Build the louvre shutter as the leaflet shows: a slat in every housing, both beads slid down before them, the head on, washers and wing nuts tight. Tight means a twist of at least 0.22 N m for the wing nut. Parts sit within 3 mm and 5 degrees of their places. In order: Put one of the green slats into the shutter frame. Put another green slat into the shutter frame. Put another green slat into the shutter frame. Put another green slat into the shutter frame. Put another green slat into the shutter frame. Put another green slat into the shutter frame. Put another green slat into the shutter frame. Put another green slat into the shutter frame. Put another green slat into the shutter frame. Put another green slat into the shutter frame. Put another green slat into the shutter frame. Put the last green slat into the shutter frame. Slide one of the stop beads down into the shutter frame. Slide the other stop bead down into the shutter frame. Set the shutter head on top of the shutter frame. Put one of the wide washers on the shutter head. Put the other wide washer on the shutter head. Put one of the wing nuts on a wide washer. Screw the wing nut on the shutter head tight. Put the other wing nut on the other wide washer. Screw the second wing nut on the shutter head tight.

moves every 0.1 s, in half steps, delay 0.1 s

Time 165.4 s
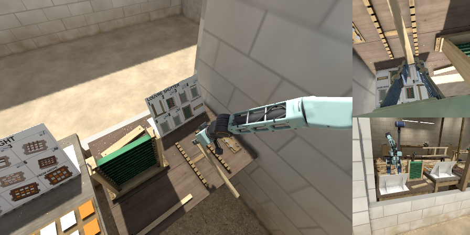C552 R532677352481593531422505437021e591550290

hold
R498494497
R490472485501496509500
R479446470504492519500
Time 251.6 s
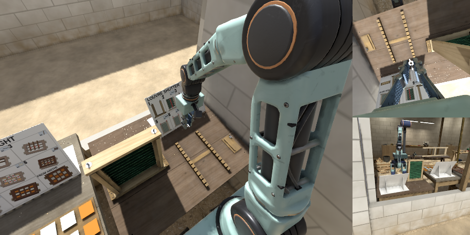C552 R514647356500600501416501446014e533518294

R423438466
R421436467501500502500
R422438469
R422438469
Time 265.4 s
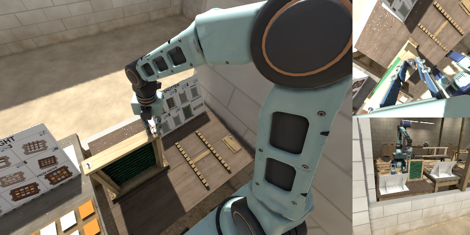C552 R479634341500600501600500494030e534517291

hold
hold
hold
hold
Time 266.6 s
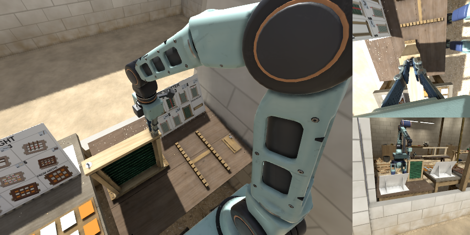C552 R479634341500600500557500418013e531517289

R498498501501606502500
R498498501501608502500
R498498501501606502500
R498498501501606502500
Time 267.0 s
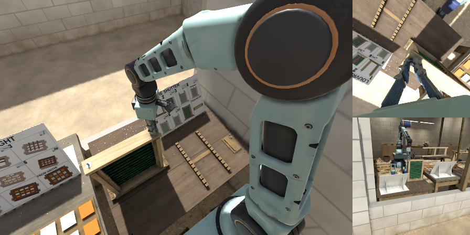C552 R479634341500600501479501402013e529517287

R498498501501608502500
R498498501501606502500
R498498501501606502500
R498498501501606502500
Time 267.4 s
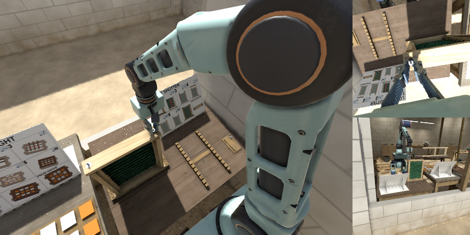C552 R479634341500600501415501447013e526517285

R498498501501608502500
R498498501501608502500
R498498501501600502500
R498498501501566502500
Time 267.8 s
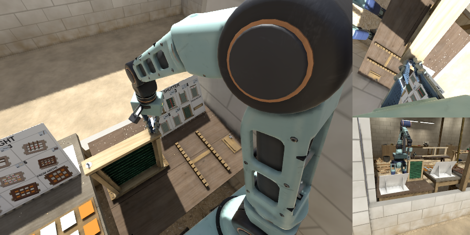C552 R479634341501600500402500522013e524517284

R498498501501524502500
hold
hold
R498498501501502502517
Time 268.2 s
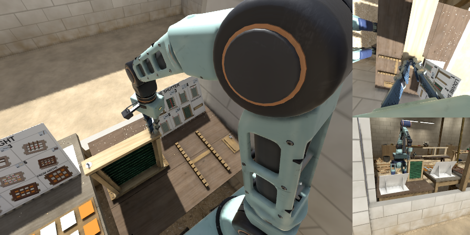C552 R479634341501600500413500548014e523517283

hold
hold
hold
hold
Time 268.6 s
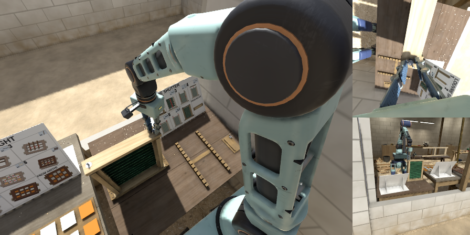C552 R479634342500600500413500549030e523517283

hold
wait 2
R506470501500498500493
R516444509499496498500
R547456526498490497500
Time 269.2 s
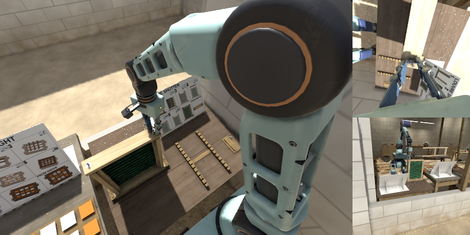C552 R479632342500600500413500549028e525516282

R576492542494482495500
R591514551491480494500
R593520550494480495500
R592526548495478493500
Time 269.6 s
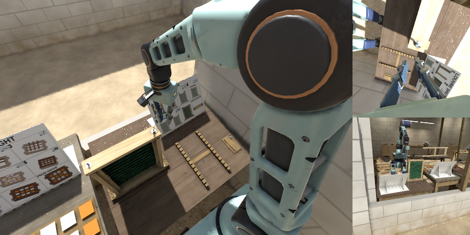C552 R493628349502600497408503539024e529516284

R590530545497478495500
R589538543495480496500
R587544542496480498500
R583552539499480498500
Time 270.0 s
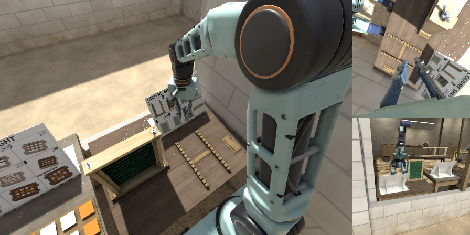C552 R513634358506600494403507524024e530518292

R583558535499480498500
R581560532500480500500
R578564531502482499500
R574564529503482500500
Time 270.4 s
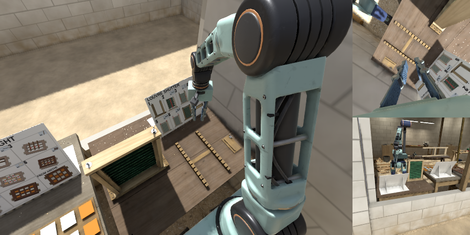C552 R532647366507600493401508508024e533523302

R573566527501482502500
R574568526501482502500
R573570527502484503500
R572572526502484503500
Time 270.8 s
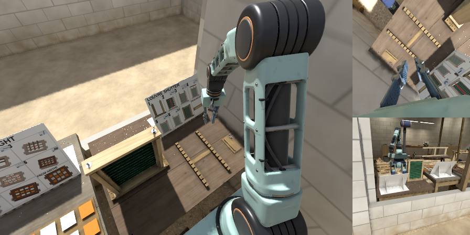C552 R548661372507600495400507495024e538529314

R572574526502484503500
R569574525504484502500
R570574524504484502500
R570574524502484503500
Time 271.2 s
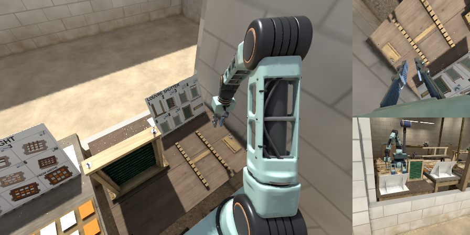C552 R564677377505600496402505483024e548539326

R569574522502484503500
R569574522502484503500
R569572522504484502500
R568572524504484502500
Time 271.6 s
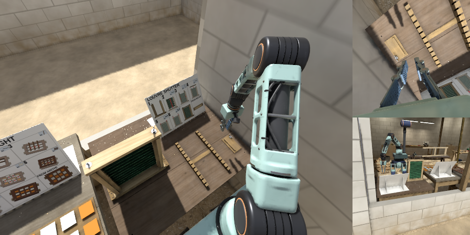C552 R580694382503600498404503471024e562553335

R568574524503484505500
R562574523502486503500
R554574518504488502500
R531566510503492500500
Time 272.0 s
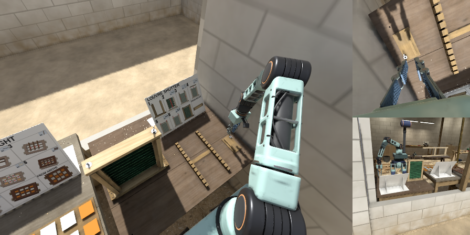C552 R594710386501600499408500460024e576569340

R515556504
R502532503
hold
hold
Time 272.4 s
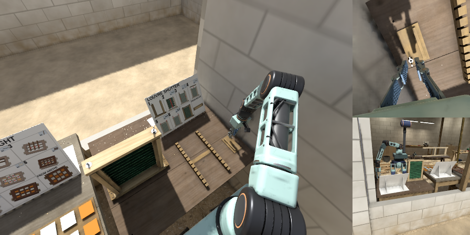C552 R599722388500600499410500456024e581580341

hold
R500510503500498500500
R499520506
R500528503
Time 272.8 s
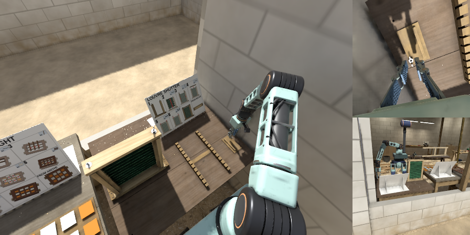C552 R599722388501600500410501456024e580581342

R498530501
R500524500
R500516500
hold
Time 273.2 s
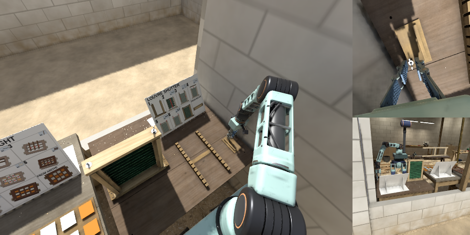C552 R599728389501600500410500456024e581586343

hold
R500500500501500502476
hold
R500500500500500500500
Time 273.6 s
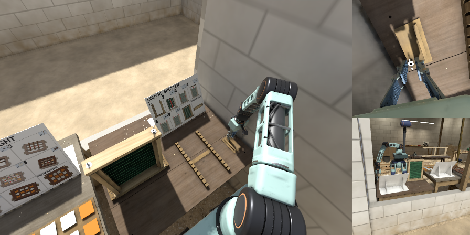C552 R599729389500600500410500456023e581587343

hold
R500498500
R502484499
R500466500
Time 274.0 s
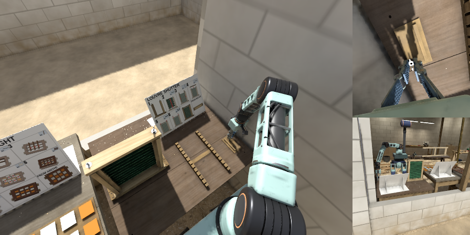C552 R599729389500600500410500456014e581587343

R501458502
R500464500
R500478500
hold
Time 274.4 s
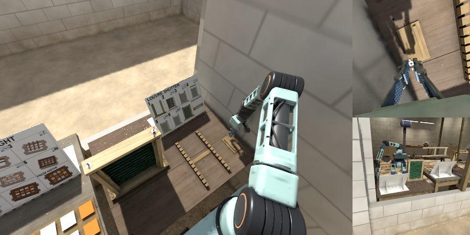C552 R599721389500600501410501456014e581580341

hold
hold
R477480484
R453458467499498498500
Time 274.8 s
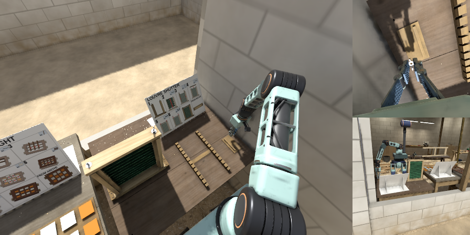C552 R598720388500600500410500456014e581579341

R436442457496498498500
R429438454494498499500
R428436453494498499500
R426436449494498499500
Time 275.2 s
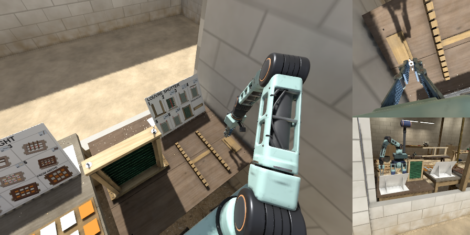C552 R582706378502600499411501454014e569560338

R427436451494500499500
R425436452494500499500
R424436450494498499500
R424438450496498498500
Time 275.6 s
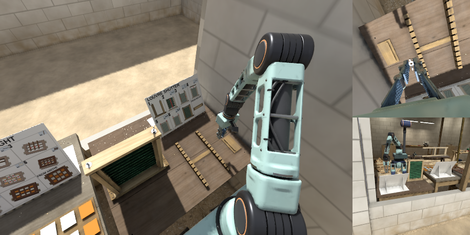C552 R568694369503600497411501454014e559548332

R424438450496498498500
R424438450494498499500
R424440453494498499500
R422440454
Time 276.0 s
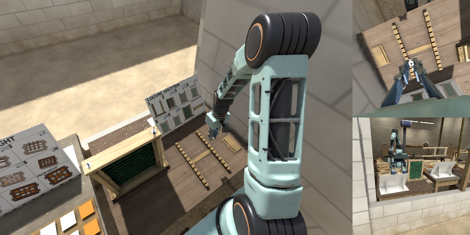C552 R551680359504600494412501453014e547535322

R421440453496498498500
R424440453
R422442454
R421444453496498501500
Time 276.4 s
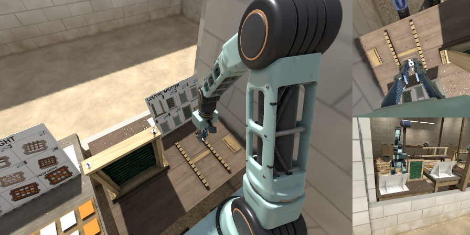C552 R534667349505600493412501452014e537525308

R418444455
R418444455
R418446455497498500500
R416446456
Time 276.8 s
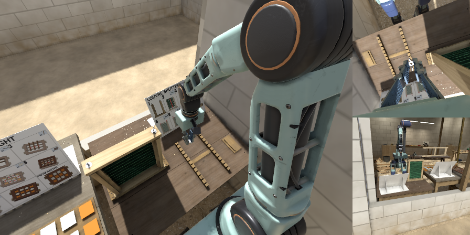C552 R515655339505600492413501451014e533519295

R415448459
R413450458
R410452458500498500500
R411454460
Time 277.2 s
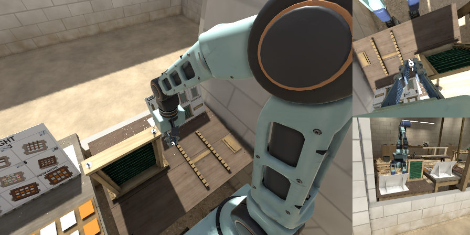C552 R497643330506599491413501450014e531515285

R409456461500498503500
R406458463501498504500
R403462463502498503500
R402466464502498503500
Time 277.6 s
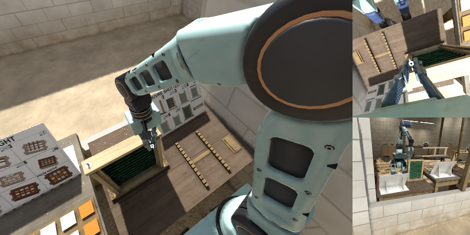C552 R476634322505600492414501449014e528515281

R398468466502498503500
R401472469503498505500
R396472470505498504500
R399472470505498504500
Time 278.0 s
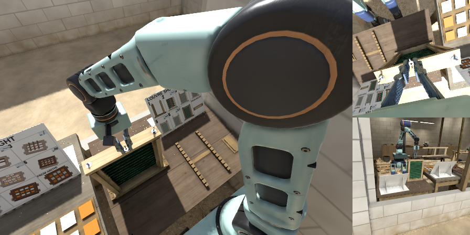C552 R455627315504600495415501447014e521517280

R398472469503500505500
R401474469503498505500
R403474470503498505500
R413482473505498504500
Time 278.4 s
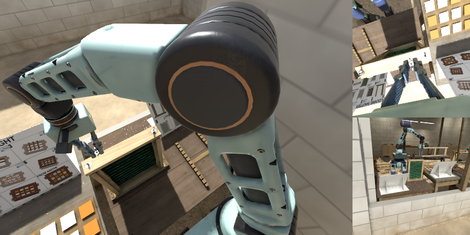C552 R432620309502600498416501446014e510522281

R441498482
R473516492
R493516500
hold
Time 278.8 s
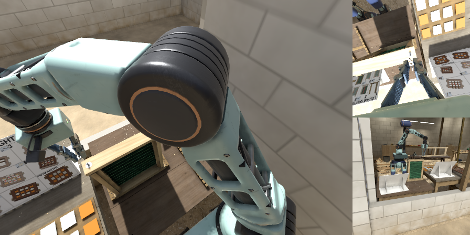C552 R422621306501600500416501446014e501527281

hold
hold
R505516497
R508534494501500502500
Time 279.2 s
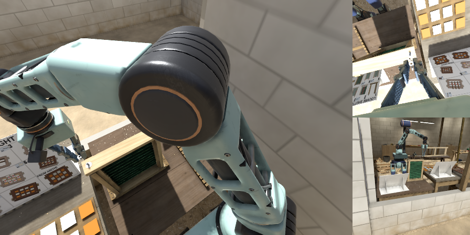C552 R422622306500600500416500446014e501527281

R509538492
R507532493
R505526497
R502522499
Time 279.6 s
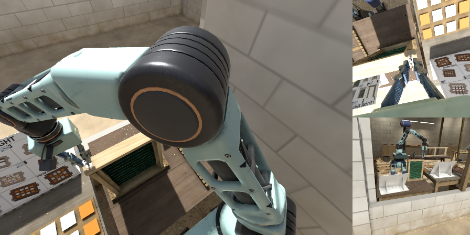C552 R423629305500600501416500446014e501527281

R500514500
hold
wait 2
R500502500
R500506500
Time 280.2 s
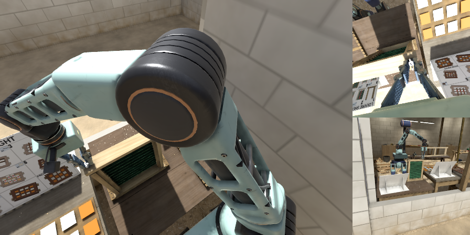C552 R423632305500600501416500446014e501527281

R500508500
R500508500
R500506500
R502504499500508500500
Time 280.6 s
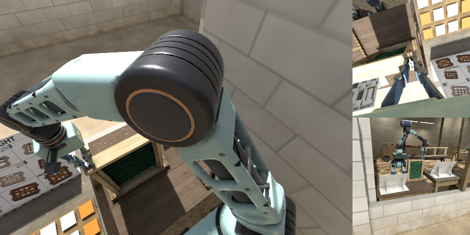C552 R423633305500600501416500446014e500528282

R502504499500546500500
R502506499500588500500
R502506499498608501500
R502506499498612501500
